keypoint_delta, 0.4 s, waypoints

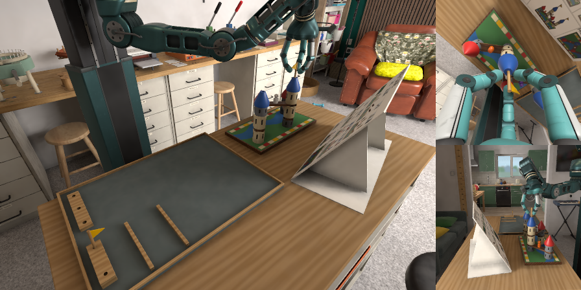R 262 231 809, -1 100 -2, -50 -2 -86, 22, tips 0 -19 152, 16 10 153, -17 10 153. Base. Camera 470, -1 56 83, 100 2 0

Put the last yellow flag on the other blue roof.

R500457481508501485514499492t500500500i500500500m500500499
